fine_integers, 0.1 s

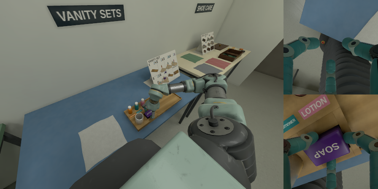R 374 -352 47, 13 0 -99, -86 -50 -11, 48, tips 0 -32 146, 26 16 146, -28 18 145. L 365 301 279, 0 0 -100, 83 -55 0, 43, tips 0 30 147, 25 -15 147, -26 -15 147. Base. Camera 89 -50 640, 56 -44 -70, -61 -79 0
37394,-35201,4724,-26652,15297,-1724,4771,0,-3168,14633,2634,1576,14593,-2816,1757,14537,36503,30101,27853,-27628,-14858,5,4320,0,2997,14675,2548,-1466,14657,-2554,-1465,14656,0,0,0

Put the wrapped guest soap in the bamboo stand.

37353,-35218,4794,-26648,15294,-1784,3505,0,-3268,14633,2734,1676,14593,-2916,1757,14537,36541,30055,27863,-27623,-14854,-5,4376,0,2992,14677,2633,-1535,14704,-2627,-1536,14704,6,0,-2
